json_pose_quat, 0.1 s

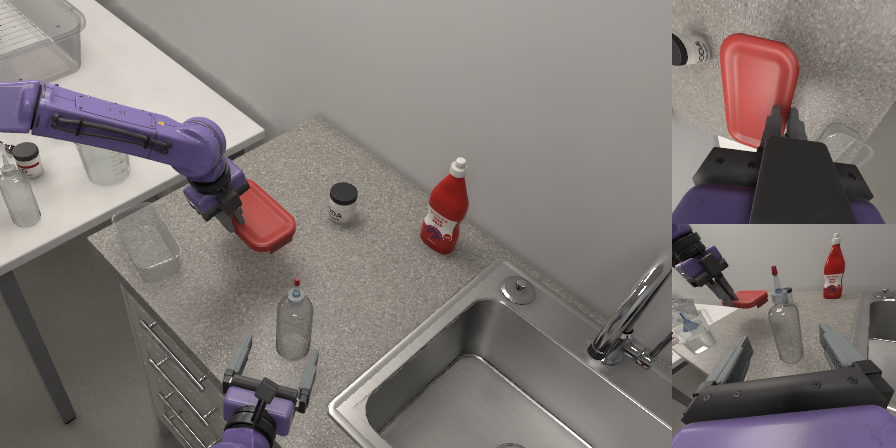R 539 -136 115, 84 53 -14, 53 -85 0, 94. L 654 126 120, 28 -2 -96, -96 4 -28, 12. Camera 175 -523 975, 52 44 -73, 71 -70 8
{"right": {"position": [0.539, -0.136, 0.115], "rotation": [0.182, -0.723, -0.210, -0.632], "gripper": 0.094}, "left": {"position": [0.654, 0.126, 0.120], "rotation": [0.096, -0.684, 0.716, -0.105], "gripper": 0.012}}

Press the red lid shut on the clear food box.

{"right": {"position": [0.538, -0.135, 0.115]}, "left": {"position": [0.605, 0.165, 0.124], "rotation": [0.093, -0.665, 0.731, -0.121], "gripper": 0.009}}
